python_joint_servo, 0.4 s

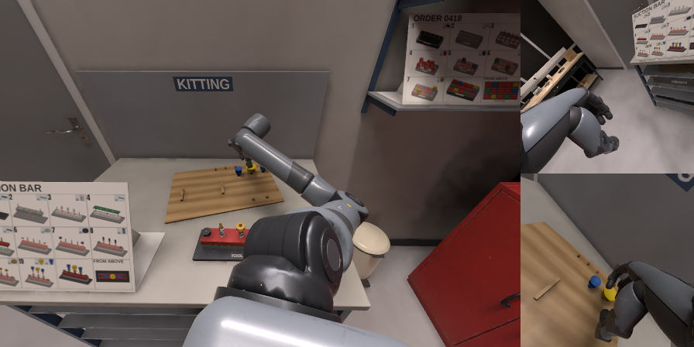R joints -36 49 51 112 42 -80 37, 272 -717 983, 0 0 -100, 50 -86 0, 23, tips 17 19 107, 26 73 109, 6 44 75, -13 40 66. L joints 76 126 -60 142 105 -51 25, 450 300 1129, 0 0 -100, -96 29 0, 32, tips 17 -22 124, 26 -71 124, 6 -71 124, -13 -40 67. Torso joints 646. Base. Head -77 36. Camera 69 -85 1416, 18 -78 -59, -98 -22 0
right.servo_j([-0.629, 0.861, 0.891, 1.952, 0.739, -1.400, 0.651])
right.gripper.move(0.023)
right.move_thumb(0.017, 0.019, 0.107)
right.move_index(0.026, 0.073, 0.109)
right.move_middle(0.006, 0.044, 0.075)
right.move_ring(-0.013, 0.040, 0.066)
left.servo_j([1.318, 2.198, -1.052, 2.485, 1.833, -0.891, 0.430])
left.gripper.move(0.032)
left.move_thumb(0.017, -0.022, 0.124)
left.move_index(0.026, -0.071, 0.124)
left.move_middle(0.006, -0.071, 0.124)
left.move_ring(-0.013, -0.040, 0.067)
torso.move(0.646)
base.move(0.000, 0.000, 0.000)
head.move(-1.349, 0.636)

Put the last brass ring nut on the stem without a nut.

right.servo_j([-0.505, 0.997, 0.772, 1.668, 0.614, -1.394, 0.876])
right.move_ring(-0.013, 0.041, 0.066)
left.servo_j([1.318, 2.196, -1.051, 2.484, 1.833, -0.893, 0.430])
left.move_ring(-0.013, -0.040, 0.066)
